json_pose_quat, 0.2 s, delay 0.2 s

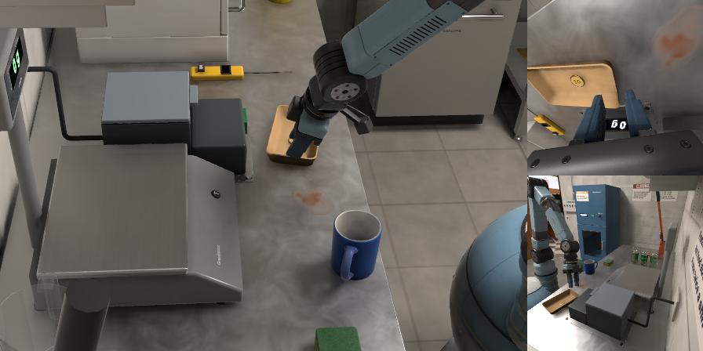R 381 -494 69, -5 -39 -92, 82 50 -26, 30. Camera 1386 250 1032, -59 -49 -64, -65 76 3
{"arm": {"position": [0.381, -0.494, 0.069], "rotation": [0.074, 0.461, 0.864, -0.189], "gripper": 0.030}}

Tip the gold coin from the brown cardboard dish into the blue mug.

{"arm": {"position": [0.381, -0.510, 0.028], "rotation": [0.075, 0.461, 0.864, -0.189], "gripper": 0.000}}
